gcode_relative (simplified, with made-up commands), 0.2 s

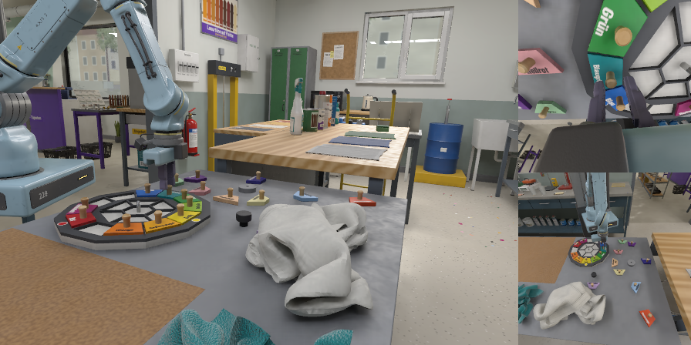R 503 -47 56, 1 -1 -100, -23 -97 1, 25. Base. Camera 734 -825 268, -2 97 -23, 100 3 3

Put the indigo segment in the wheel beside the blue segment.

G91 G1 X11.2 Y13.8 Z18.4 A0.0 B0.0 C4.0 S24.9
